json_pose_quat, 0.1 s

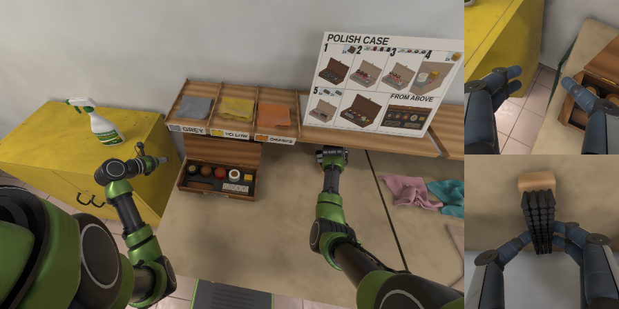R 719 -378 843, 45 9 -89, -20 98 0, 24, tips 0 -20 145, 12 21 146, -12 21 146. L 510 410 970, 63 23 -74, 34 -94 0, 56, tips 0 37 145, 12 -36 147, -12 -36 147. Base. Camera 107 11 1631, 59 9 -80, 14 -99 0
{"right": {"position": [0.719, -0.378, 0.843], "rotation": [0.233, -0.096, 0.967, 0.024], "gripper": 0.024, "thumb": [0.000, -0.020, 0.145], "index": [0.012, 0.021, 0.146], "middle": [-0.012, 0.021, 0.146]}, "left": {"position": [0.510, 0.410, 0.970], "rotation": [0.062, -0.919, -0.161, -0.356], "gripper": 0.056, "thumb": [0.000, 0.037, 0.145], "index": [0.012, -0.036, 0.147], "middle": [-0.012, -0.036, 0.147]}, "base": [0.000, 0.000, 0.000]}

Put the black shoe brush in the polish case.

{"right": {"position": [0.717, -0.378, 0.844], "rotation": [0.235, -0.096, 0.967, 0.024], "gripper": 0.009, "thumb": [0.000, -0.008, 0.140], "index": [0.012, 0.011, 0.143], "middle": [-0.012, 0.010, 0.143]}, "left": {"position": [0.510, 0.411, 0.970], "index": [0.012, -0.035, 0.146], "middle": [-0.012, -0.037, 0.146]}}
